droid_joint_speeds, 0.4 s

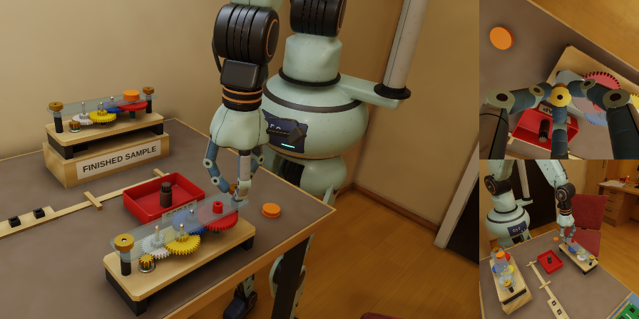R joints -15 33 106 -1 36 25, 456 129 107, -2 1 -100, 99 -16 -2, 19, tips 0 -18 146, 18 9 146, -13 8 146. Torso joints 304. Base. Camera 902 434 452, -73 -49 -48, -60 80 10

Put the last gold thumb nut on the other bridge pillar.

[-0.01, -0.02, 0.03, -0.02, -0.04, 2.20, 0.97, 0.000, 0.000, 0.000, 0.000, 0.000, 0.000, 0.000, 0.000, 0.000, 0.000, 0.000, 0.000, 0.000]
